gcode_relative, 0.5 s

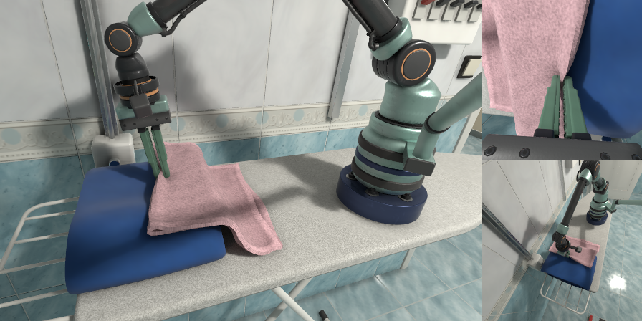R 391 251 965, -13 -8 -99, 76 63 -15, 4. Camera 69 610 1244, 36 -81 -47, -90 -43 5

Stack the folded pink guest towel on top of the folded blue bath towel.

G91 G1 X10.3 Y11.9 Z11.8 A0.8 B-0.8 C1.3 S0.0
